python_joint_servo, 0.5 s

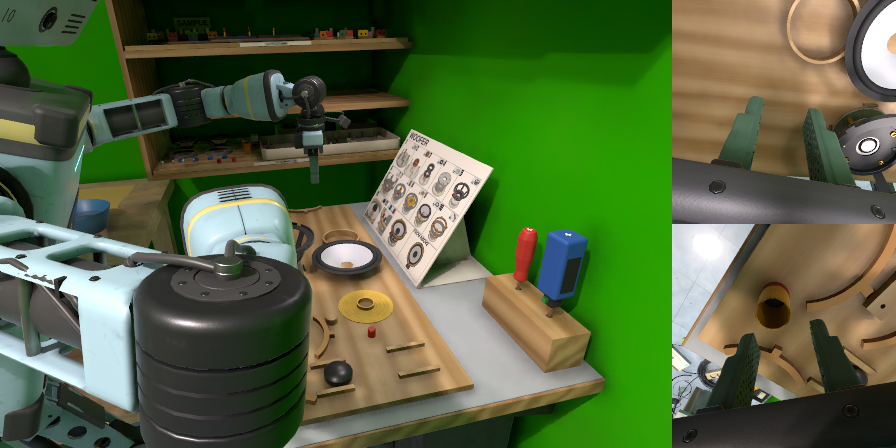R joints 110 56 -101 139 -99 83 -44, 325 -214 92, 0 0 -100, 80 61 0, 42. L joints 114 26 -87 64 -89 95 16, 620 203 192, 1 0 -100, -38 -93 0, 34. Torso joints 454. Base. Camera 237 -705 505, 40 82 -42, 89 -45 -3
right.servo_j([1.914, 0.982, -1.755, 2.418, -1.733, 1.445, -0.773])
right.gripper.move(0.042)
left.servo_j([1.991, 0.447, -1.523, 1.109, -1.558, 1.655, 0.279])
left.gripper.move(0.034)
torso.move(0.454)
base.move(0.000, 0.000, 0.000)

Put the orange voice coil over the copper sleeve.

right.servo_j([1.899, 0.961, -1.763, 2.454, -1.754, 1.444, -0.696])
left.servo_j([1.990, 0.446, -1.523, 1.109, -1.559, 1.654, 0.279])
